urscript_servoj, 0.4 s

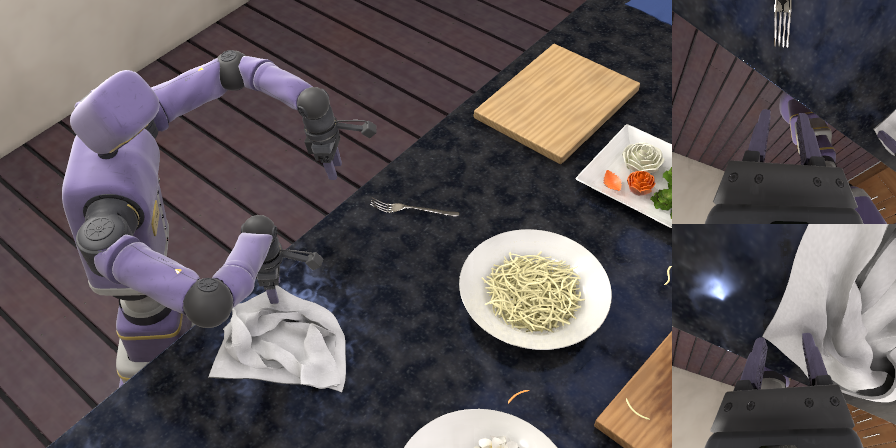R joints 98 43 -108 120 -98 75 80, 314 -105 29, 4 0 -100, -3 -100 0, 41. L joints 99 37 -89 83 88 -85 31, 449 136 123, 17 -5 -98, -26 -96 0, 30. Torso joints 402. Camera 503 -1168 1440, -3 66 -75, 100 -3 -6
servoj([1.7075, 0.7476, -1.8913, 2.0949, -1.7134, 1.3006, 1.3984]) # right
rq_move(102) # right
servoj([1.7259, 0.6486, -1.5559, 1.4553, 1.5435, -1.4910, 0.5434]) # left
rq_move(141) # left
set_torso([0.402])

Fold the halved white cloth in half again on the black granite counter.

servoj([1.6569, 0.7403, -1.9140, 2.0742, -1.7749, 1.2616, 1.4049]) # right
rq_move(114) # right
servoj([1.7253, 0.6475, -1.5561, 1.4530, 1.5435, -1.4909, 0.5422]) # left
